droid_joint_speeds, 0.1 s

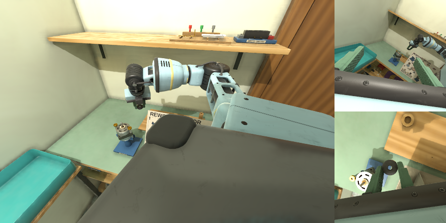R joints 103 74 -89 110 -110 88 80, 463 -460 255, 26 -25 -93, -70 -72 0, 32. L joints 3 42 64 137 -56 75 -7, 273 349 470, 62 -78 -7, -75 -62 21, 110. Torso joints 498. Base. Head -61 39. Camera 81 -75 634, 38 -68 -63, -87 -49 0

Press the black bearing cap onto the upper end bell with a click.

[-0.03, -0.47, 0.09, -0.04, 0.05, 0.04, -0.08, 0.80, 0.00, 0.00, 0.01, 0.00, 0.00, 0.00, 0.00, 0.00, 0.000, 0.000, 0.000, 0.00, 0.00, 0.00]
